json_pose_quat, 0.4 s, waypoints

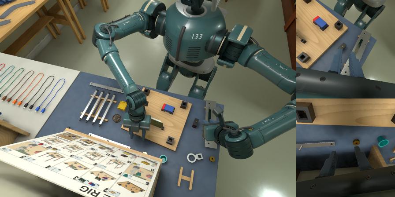R 560 28 100, 36 15 -92, -43 90 -2, 42. L 373 264 183, -49 -41 -77, -63 77 -1, 17. Base. Camera 697 226 805, -40 -33 -86, -55 83 -6
{"right": {"position": [0.560, 0.028, 0.100], "rotation": [0.194, -0.216, 0.956, 0.033], "gripper": 0.042}, "left": {"position": [0.373, 0.264, 0.183], "rotation": [0.320, 0.315, -0.886, 0.117], "gripper": 0.017}, "base": [0.000, 0.000, 0.000]}

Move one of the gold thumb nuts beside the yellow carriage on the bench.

{"right": {"position": [0.587, 0.078, 0.048], "rotation": [0.165, -0.245, 0.954, 0.042]}, "left": {"position": [0.371, 0.273, 0.185], "rotation": [0.320, 0.314, -0.886, 0.114]}}
